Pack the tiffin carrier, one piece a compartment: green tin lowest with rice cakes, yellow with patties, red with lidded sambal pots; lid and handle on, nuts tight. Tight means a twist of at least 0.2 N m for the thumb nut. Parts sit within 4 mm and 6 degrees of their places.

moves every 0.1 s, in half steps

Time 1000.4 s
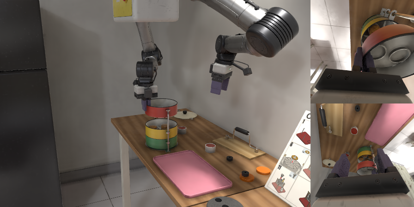C516 R561567528487599508448500415070e576507444 L489595560499600501595500531006e494546642

L502512498
L500510498
hold
L500502500
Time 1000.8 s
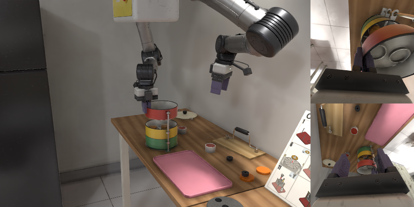C516 R561567528487599508448500415070e576507444 L489598560499600501595500531006e494546641

hold
hold
L500516502
L500534504500502500500e504498500
L500542504
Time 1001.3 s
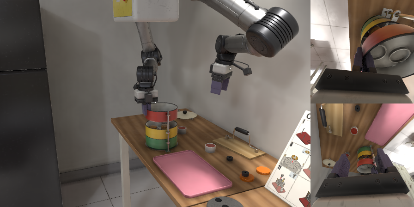C516 R561567528487599508448500415070e576507444 L489601560499600501595501530006e494546641

L502538500
L500532498
L502524498
L502512500
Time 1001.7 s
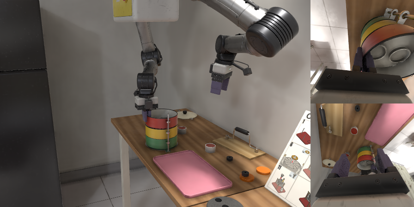C516 R561567528487599508448500415070e576507444 L489608560499600501595501530006e493546640

hold
hold
L500502502500500500516
hold
hold
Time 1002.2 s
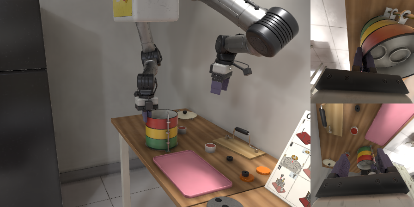C516 R561567528487599508448500415070e576507444 L489609560499600501595500530011e493546640

hold
hold
hold
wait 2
R520514486500492500503 L500480498
